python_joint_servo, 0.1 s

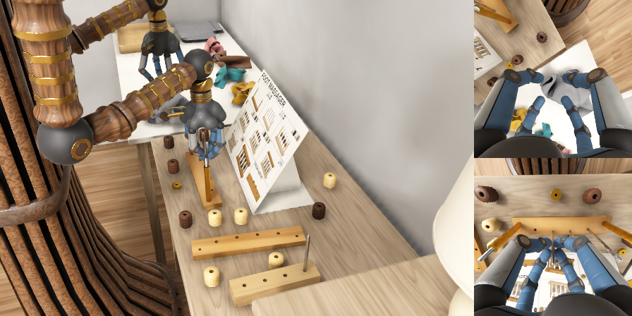R joints 5 -10 -43 107 -7 -98 -8, 372 43 122, 2 1 -100, 71 70 2, 14, tips 0 -17 178, 16 -1 178, 0 17 179, -17 0 178. L joints -10 -27 32 131 15 -108 -3, 307 407 214, 0 0 -100, -98 -21 0, 59, tips 0 39 179, 39 0 179, 0 -39 179, -39 0 179. Torso joints 626. Base. Camera 176 -1028 836, 22 80 -56, 96 -27 -2
right.servo_j([0.090, -0.177, -0.749, 1.865, -0.128, -1.714, -0.148])
right.gripper.move(0.014)
right.move_thumb(0.000, -0.017, 0.178)
right.move_index(0.016, -0.001, 0.178)
right.move_middle(0.000, 0.017, 0.179)
right.move_ring(-0.017, 0.000, 0.178)
left.servo_j([-0.170, -0.465, 0.559, 2.295, 0.253, -1.885, -0.047])
left.gripper.move(0.059)
left.move_thumb(0.000, 0.039, 0.179)
left.move_index(0.039, 0.000, 0.179)
left.move_middle(0.000, -0.039, 0.179)
left.move_ring(-0.039, 0.000, 0.179)
torso.move(0.626)
base.move(0.000, 0.000, 0.000)

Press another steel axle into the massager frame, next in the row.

right.servo_j([0.085, -0.166, -0.751, 1.945, -0.123, -1.803, -0.149])
right.gripper.move(0.036)
right.move_thumb(0.000, -0.025, 0.179)
right.move_index(0.027, 0.000, 0.179)
right.move_middle(0.000, 0.030, 0.178)
right.move_ring(-0.027, 0.000, 0.178)
left.move_thumb(0.000, 0.039, 0.180)
left.move_middle(0.000, -0.039, 0.178)
left.move_ring(-0.039, 0.000, 0.178)
